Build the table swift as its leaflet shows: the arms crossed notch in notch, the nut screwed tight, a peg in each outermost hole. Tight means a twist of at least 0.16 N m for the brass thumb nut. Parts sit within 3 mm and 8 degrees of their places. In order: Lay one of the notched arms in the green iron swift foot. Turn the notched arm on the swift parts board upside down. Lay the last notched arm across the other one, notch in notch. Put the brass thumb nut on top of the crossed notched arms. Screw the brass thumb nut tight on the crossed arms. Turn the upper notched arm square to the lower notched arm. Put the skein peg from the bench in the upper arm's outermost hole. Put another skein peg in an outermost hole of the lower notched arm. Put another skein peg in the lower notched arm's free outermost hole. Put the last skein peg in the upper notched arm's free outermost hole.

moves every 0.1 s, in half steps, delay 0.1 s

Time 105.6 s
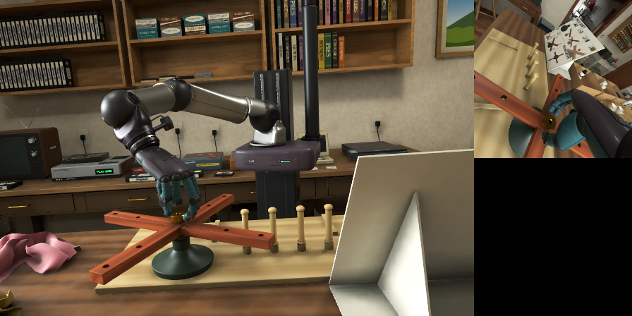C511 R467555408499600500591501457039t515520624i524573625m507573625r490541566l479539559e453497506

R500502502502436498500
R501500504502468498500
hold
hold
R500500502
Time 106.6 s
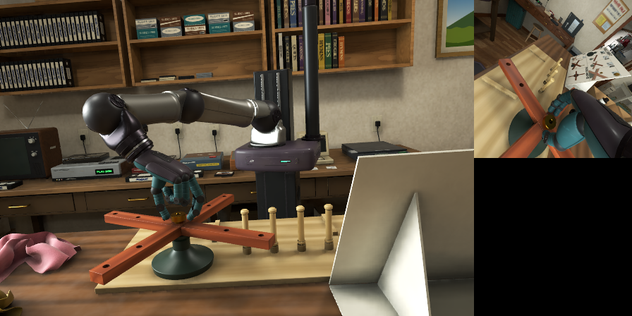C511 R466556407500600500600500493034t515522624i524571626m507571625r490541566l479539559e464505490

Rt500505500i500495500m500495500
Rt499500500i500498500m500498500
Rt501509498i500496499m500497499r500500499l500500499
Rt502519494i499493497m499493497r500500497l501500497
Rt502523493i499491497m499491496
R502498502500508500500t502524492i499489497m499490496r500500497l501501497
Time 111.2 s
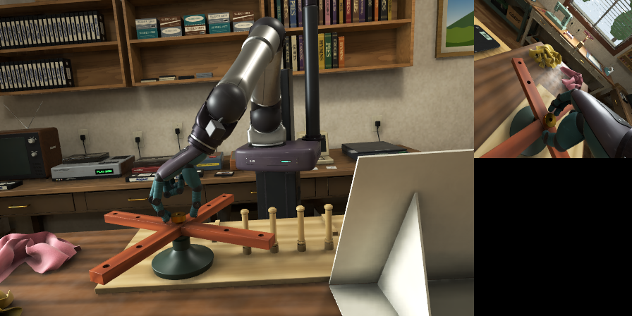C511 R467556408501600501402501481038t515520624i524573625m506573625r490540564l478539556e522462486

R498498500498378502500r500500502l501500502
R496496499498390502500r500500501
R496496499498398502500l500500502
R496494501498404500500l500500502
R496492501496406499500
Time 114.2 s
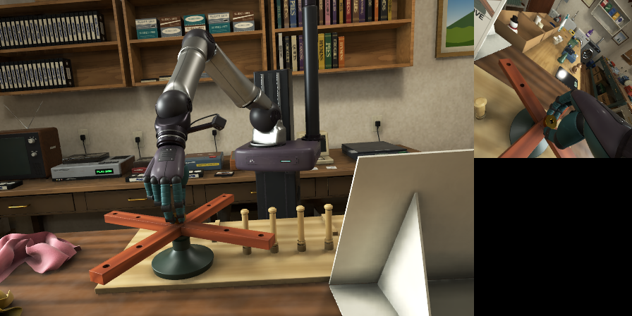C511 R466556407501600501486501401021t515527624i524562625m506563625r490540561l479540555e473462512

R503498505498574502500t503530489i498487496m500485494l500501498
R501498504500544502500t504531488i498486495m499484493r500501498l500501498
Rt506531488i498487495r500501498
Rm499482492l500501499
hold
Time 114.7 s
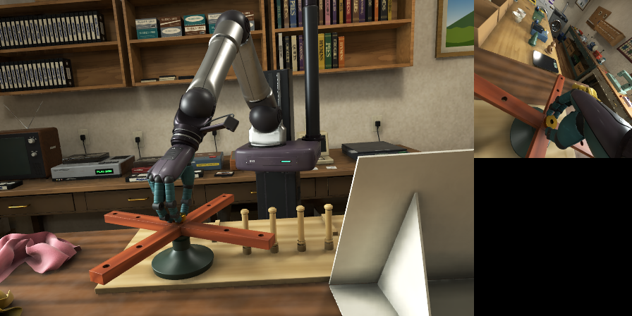C511 R467556407500600499449500414020t512528624i524561625m506565626r490541557l478541552e499453502

Rt508530488r500501499l500501499
R501500504500510500500
R501502504500530500500e542502478
R501500504502536500500r499502499
R501500504502526500500
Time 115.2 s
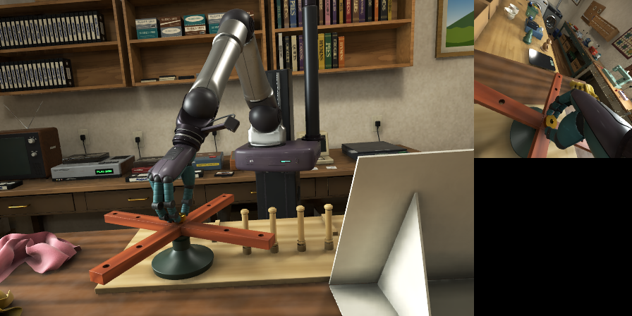C511 R466556407500600499441499420020t513529624i524562625m506565626r490542556l478542551e502453501

hold
Rt510530488i497487495
hold
hold
R499502504502520500500
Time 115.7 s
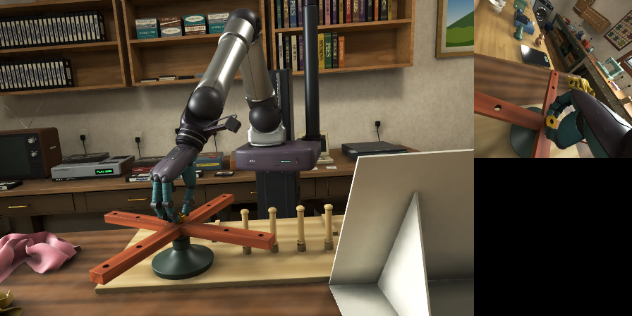C511 R466556407500600499434499424020t513529624i524562625m506565626r490543556l478542551e507453499

R499500504502536500500
R501500504502534500500
hold
hold
Rt510530488m499480491
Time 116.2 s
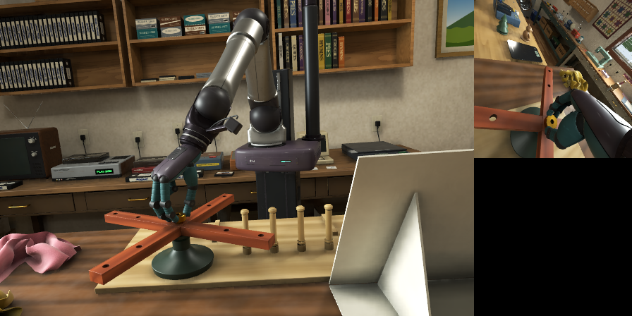C511 R467556407500600499423499436019t513529624i524561625m506566626r490543556l478542551e513454496

hold
R499500506500506500500
R499500506500522498500
R501502506502536498500
R501502504502532500500
hold
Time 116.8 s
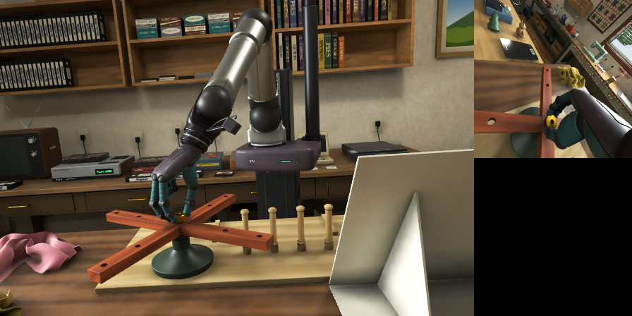C511 R466556407500600499417500445019t513529624i524561624m507566626r490543556l478542551e515455495

Rt512530488
hold
hold
R501502504502522498500
R501502504502538498500
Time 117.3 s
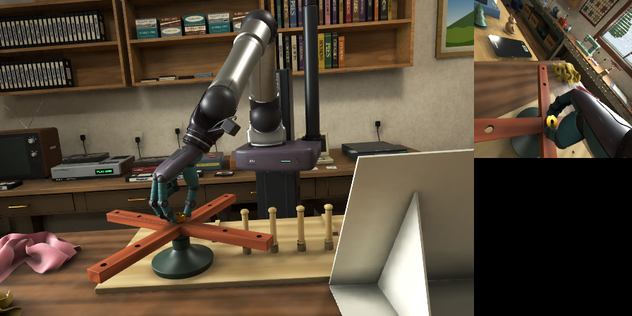C511 R466556407499600499413499451019t514529624i524561624m508566626r490543556l478542551e518456493

R501502504502534498500
R501500504500520500500
hold
hold
R501502504t512531487m497479490
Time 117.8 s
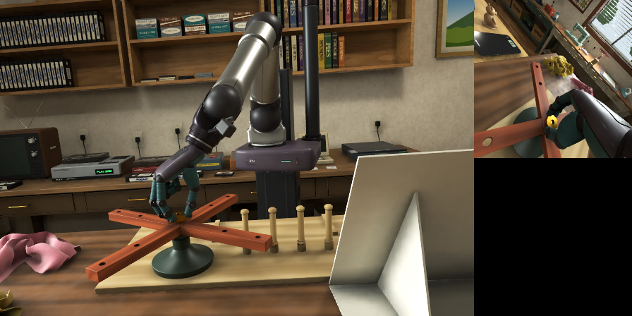C511 R466556407500600499406499467019t514529624i524560624m508566626r490543556l478542551e521458490

R501502504502506498500
R501502504502522498500
R501500504500536498500
R502500502500532500500
R500500502500520500500
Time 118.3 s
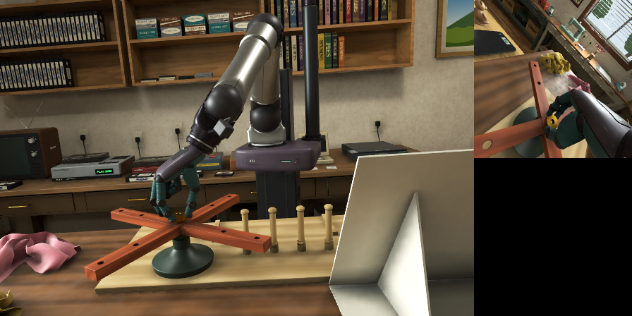C511 R466556408500600500403500476019t515529624i524561624m503565626r490543556l478542551e522460489

Rt499522491m503480490
Rt491512495i499491497m502486494
R504496501i499490497m501492498
Ri499488496
Rt496510496m500493498
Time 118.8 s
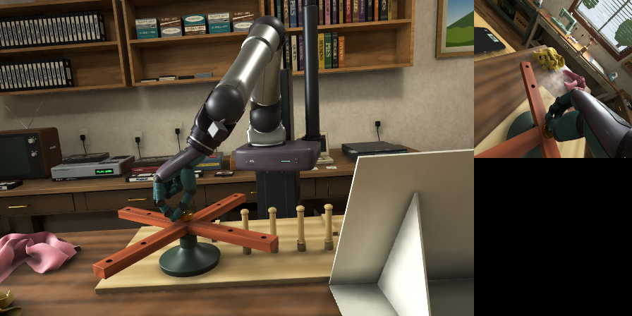C511 R466556408500600500401500485000t525550617i523557624m506551621r490543556l478542551e523462487

R506498501500496500500t494501500i499494498m499500500r500499502l500499501
R508498501500484500500t491484505i500507501m500513503r500498506l501499503
R519496507500448500500t489472506i501515501m500519503r500499506l501497506
R530494517500412500500t489469507i501515501m501521503r500499507l501498507
R527496521500392500500t490468505i500510500m500512501r500499505
R516502515500390500500t491472502
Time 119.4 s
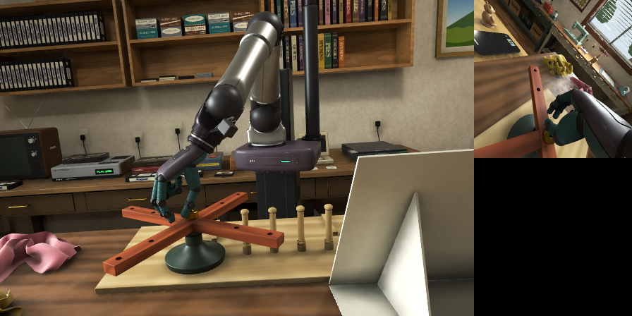C511 R468556408500600500408500460018t520536622i525570625m506569625r490541563l479539557e521457492

R503504509500412500500t490474501i499501500l500500501
R498504512500446500500t488472501r500500501
Rt486471501
R499506516t485471501
Rt486470501
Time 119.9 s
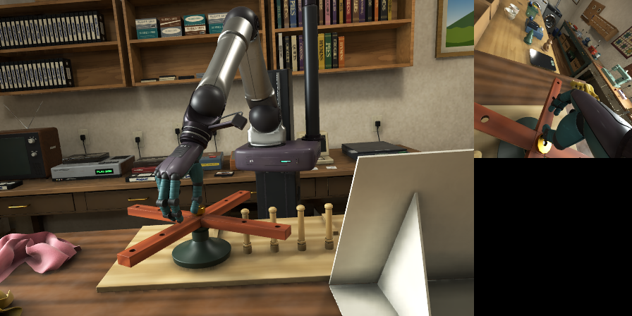C511 R470555408500600499443499418030t519529622i523574625m506574625r490540566l478539559e506451502

Rt487470500
Rt489469500
Rt491470499
Rt495476498
Rt498483498
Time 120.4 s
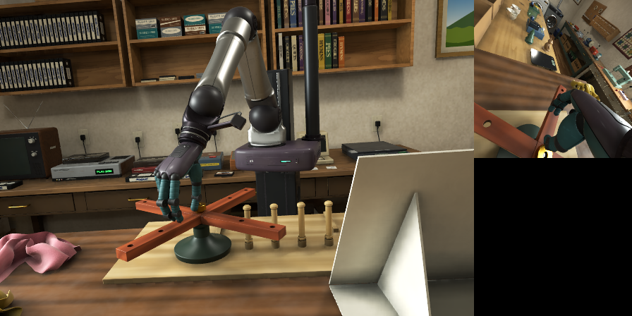C511 R470555409500600500443500418046t508513624i523574625m506574625r490540566l478539559e505451502

Rt500486499
Rt501489500
Rt503492500
Rt504494500
Rt505496500
Rt505497500
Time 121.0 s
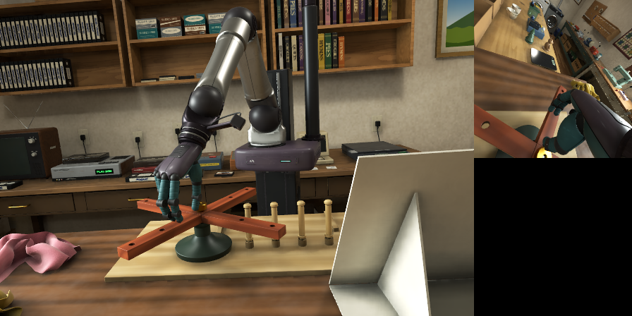C511 R469556409500600500444500417047t510512624i523574625m506574625r490540566l478539559e504451502

Rt506498500
Rt505499500
Rt504500500
Rt502502500
Rt501504500
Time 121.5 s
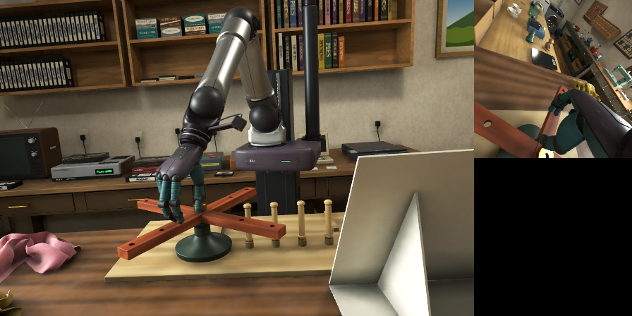C511 R470556410500600500444500417046t516513624i523574625m506574625r490540566l478539559e505451502

Rt499506500
Rt498505500
R501494496
R502486488t499502500
R500478486
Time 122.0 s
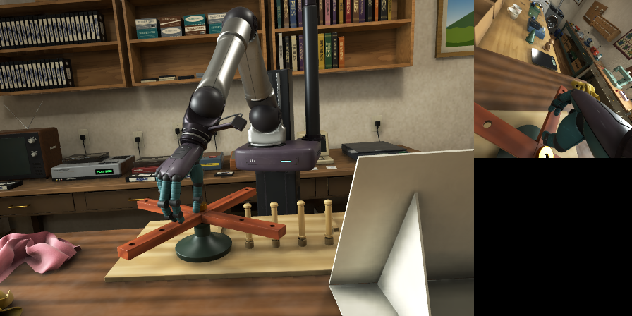C511 R470556409500600500444500417039t515519624i523574625m506574625r490540566l478539559e505451502

R500474490
R499468496
R498464500
R500470502
hold
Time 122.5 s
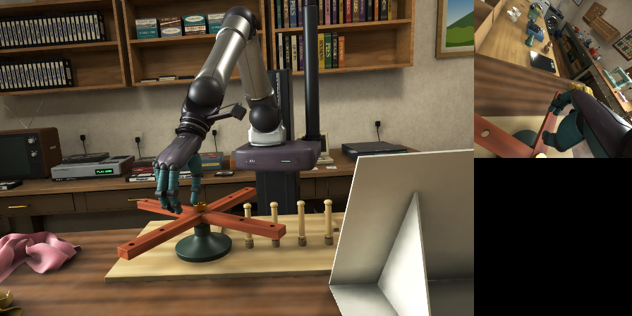C511 R470550407500600500444500417039t515520624i523574625m506574625r490540566l478539559e504451503

R500492502
hold
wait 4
R497498504
hold
hold
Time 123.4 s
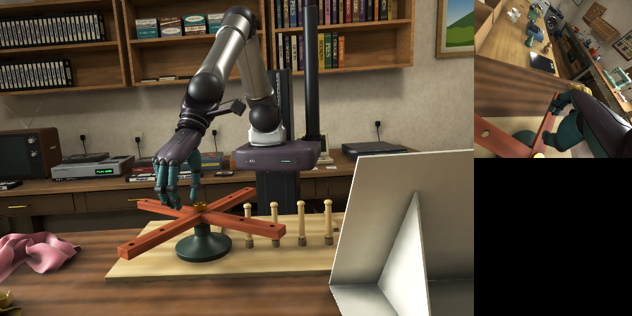C511 R470548407500600500444500417039t515520624i523574625m506574625r490540566l478539559e504450504

hold
R508502524500502500500t500498500i500502500m500502500
R517504547500506500500
R525506571500508500500
R526508577500508500500
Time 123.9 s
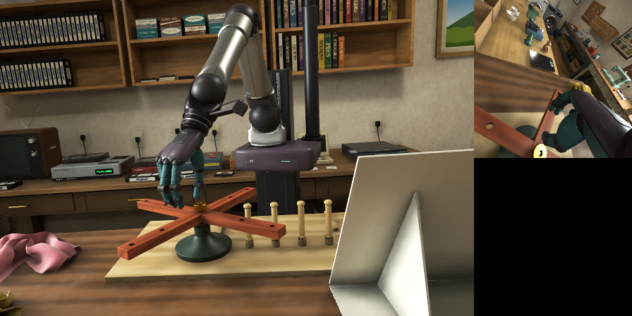C511 R472549412500600500442500418042t515519624i523575625m506575625r490540566l478539559e506448506

R522520566500506500500
R515530547500506500500
R508536526
R504532513
R501522506
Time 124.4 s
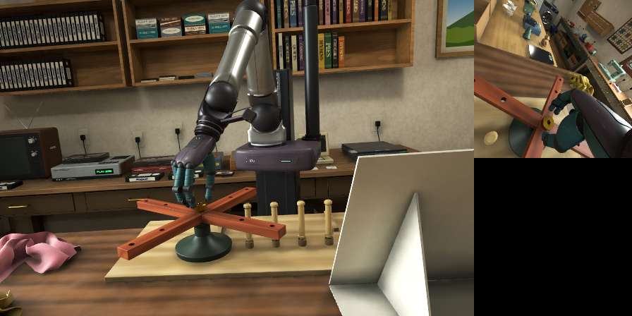C511 R476554422500600500439500421042t515518624i523575625m506576625r490540566l478539559e514445510

hold
hold
hold
Rt500505500i500496500m500495500
hold
R498498502t500505500i500496500m500495500
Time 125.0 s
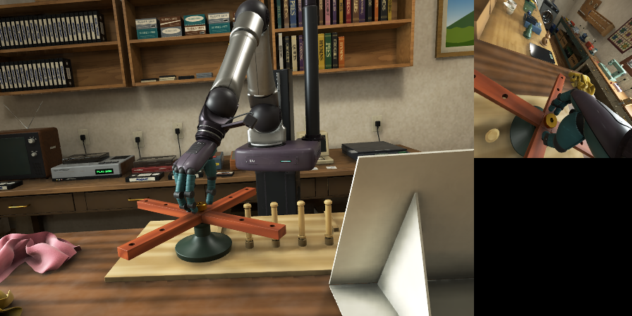C511 R476556423500600500439500421038t515521624i523573625m506573625r490540566l478539559e514445508

Rt500504500i500496500m500495500
Rt500503500i500496500m500495500
Rt500504500i500496500m500495500
Rt500504500i500496500m500495500
Rt500504500i500496500m501500500
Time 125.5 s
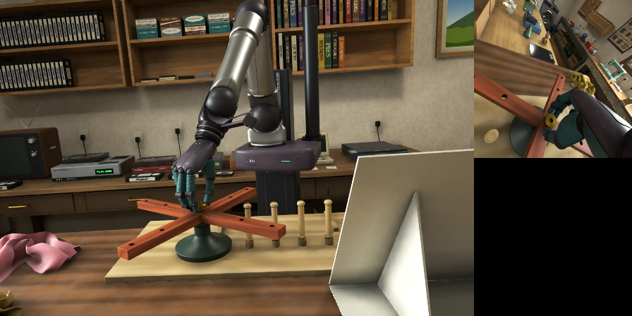C511 R475556423500600500439500421026t515526624i523567625m506566626r490540566l478539559e514445508

Rt500500499i501500500m500499500
Rt501512497i499495499m500493498r500500499l501500499
Rt502523493i498489497m499487495r500500497l501500497
Rt502522493
Rt502522493i499488497m499488495r500500497l501500497
Rr500500497l501501497
hold
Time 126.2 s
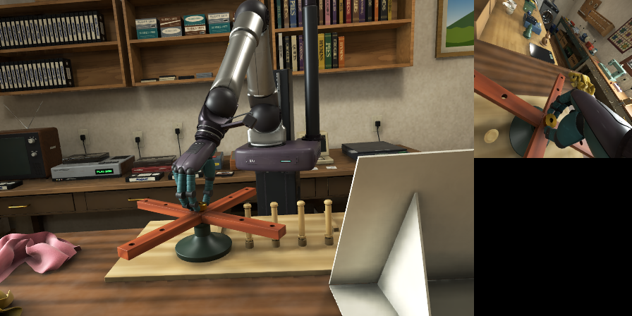C511 R475556423500600500439500421021t515529624i523566625m506565625r490540563l479539556e514445508

Ri498489496r500500497l500500498
R500498502r500501497l500500498
R498496500
R496496499
R493496495t503522493r500501498l500501499
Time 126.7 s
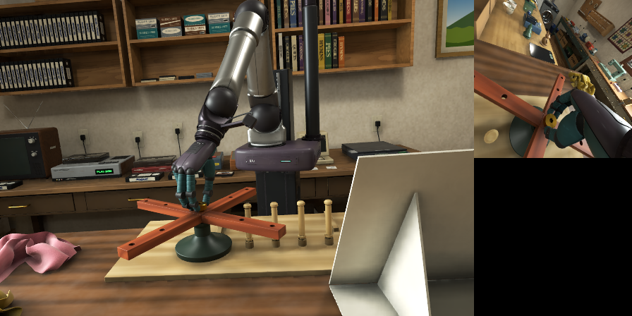C511 R475556423500600500439500421021t515529624i523565625m506564625r490541558l479540553e514446508

R489496490t504525491i498488496m500488495
R484496485t504529489i498487496m500487494l500501499e481506495
R482496485t504532487i498486496m500486494r500501499l500501499
R485496490
Ri498485495r499501499
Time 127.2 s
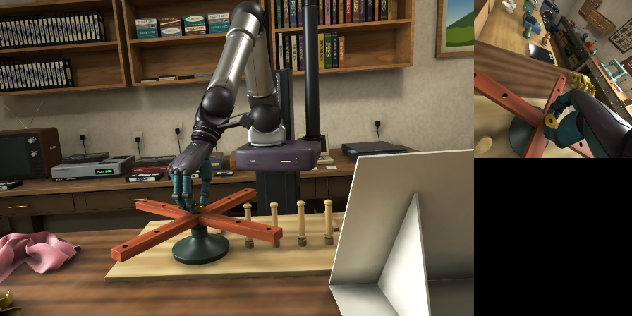C511 R473556420500600500439500421020t515529624i523565625m506563625r490542557l478541551e511447507

hold
hold
R491496494
R484496487
R477496480
R475496478
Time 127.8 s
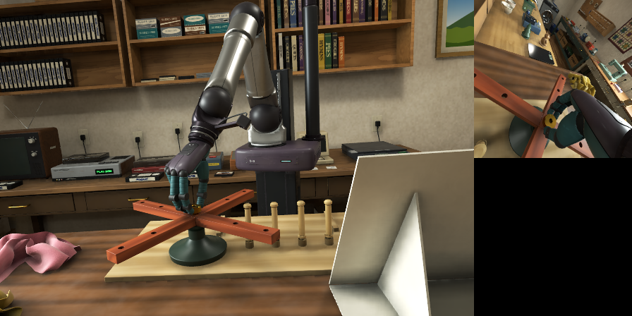C511 R472556419500600500439500421020t515528624i523564625m506563625r489543556l478542551e510447506

R475496478
R477496480
R480496483
R486498488
hold
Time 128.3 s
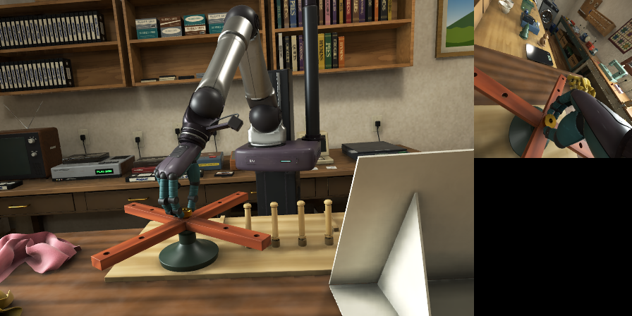C511 R468556414500600500439501421020t516528624i523564625m506563625r489543556l478542551e506450504

R496500501
hold
hold
hold
R499500504500518500500
R499500504500532500500
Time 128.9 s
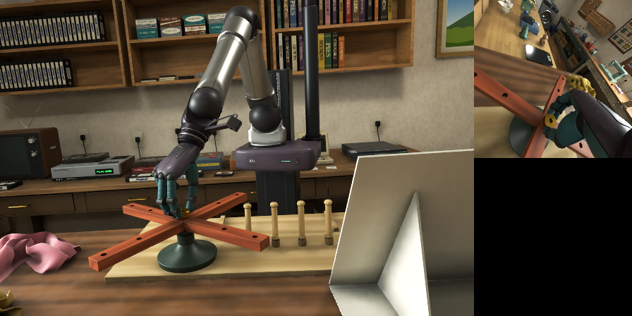C511 R467556414500600500438500421020t516529624i523565625m506563625r489543556l478542551e506450503

R499498504500530500500
R497498504
hold
hold
R497500504500518500500
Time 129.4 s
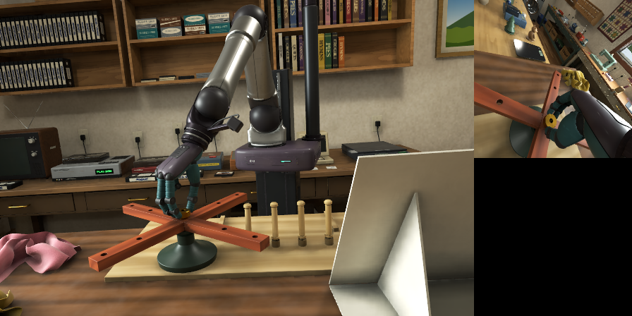C511 R467556414500600500427500431020t513529624i523564625m507564625r489543556l478542551e512451501

R497500504500532500500
R497500504500530500500
hold
R495500505500508500500t511531487m499483492
hold
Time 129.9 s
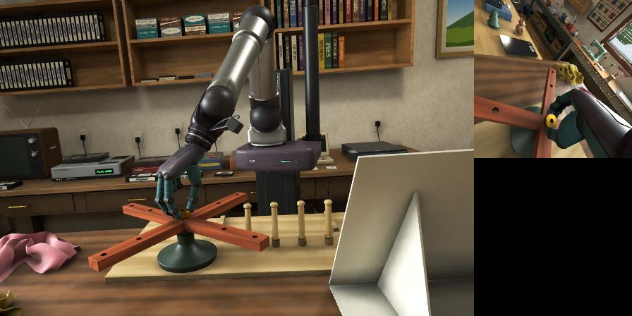C511 R468556413500600499418500443020t509530624i523564625m507565626r489543556l478542551e517452498

hold
R497500506500518500500
R497500506500532500500t513531487
R497500506502530500500
R499500504502518500500
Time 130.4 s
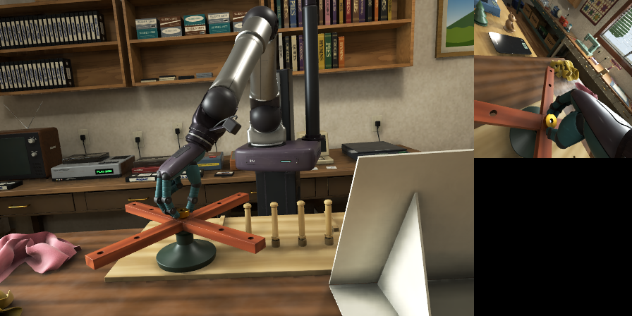C511 R467556414500600499412500453020t510530624i524564625m508565625r489543556l478542551e519453497

Rt514531487m497482492
R499500504500504500500
Rt516531487
hold
Rt513524492i498489497m500487495
Rt505508498i499496499m500495498
Rt500499500i500501500m500501500
R500498502t500497500i500503500m500503500
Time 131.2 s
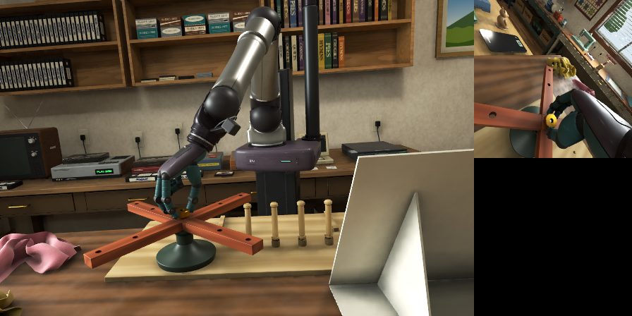C511 R467556414500600500410500456020t510530624i524564625m505565626r489543556l478542551e521454495

Rt500495500i500505500m500505500
R500498502t503486500i500514499m500513499r500499502l500499504
Rt505488501i499512500m501510500r500498506l500499503
Rt504493501i499506500m501506500r501498506l501498506
Rt503499500r500500502l500499503
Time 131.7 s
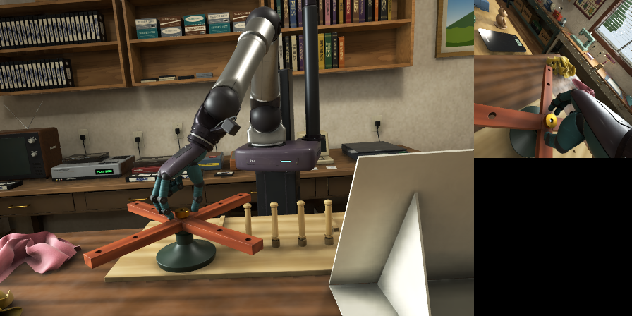C511 R467556414500600500410500457045t512517624i524577625m505577625r490541559l478541554e521454495

Ri500499500r500500502l500500503
Rr500500502l500500502
hold
R500496502m500499500r500500502
Rr500500502l501500501
R500490502
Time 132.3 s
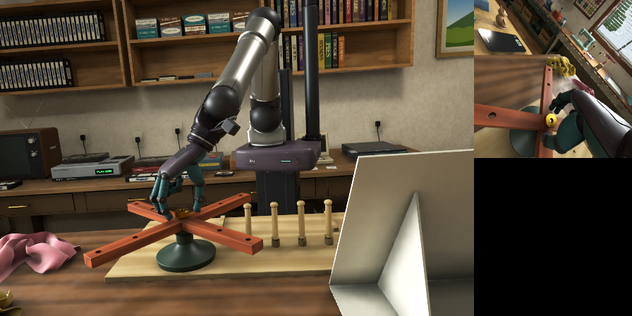C511 R467556414500600500410500457046t515516624i523578625m506578625r490541564l478539558e521454495

R500468502
R503442505500494500500r500500501
R529436509507470505500
R558448515515444510500
R582468519520424515500
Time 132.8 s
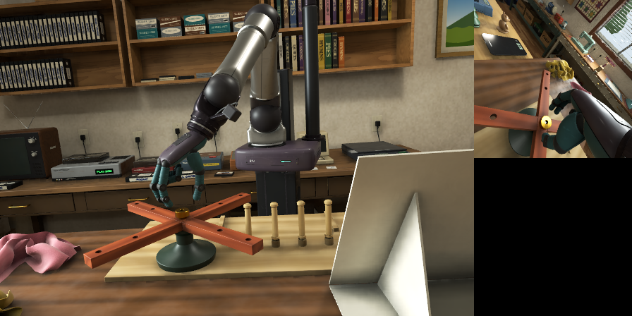C511 R469548414499600501412500452046t515516624i523578625m506577625r490540566l479539559e520450500

R590484522519416519500
R591496525519412523500
R593502525514412525500
R593504525510412526500
R593508527508412528500
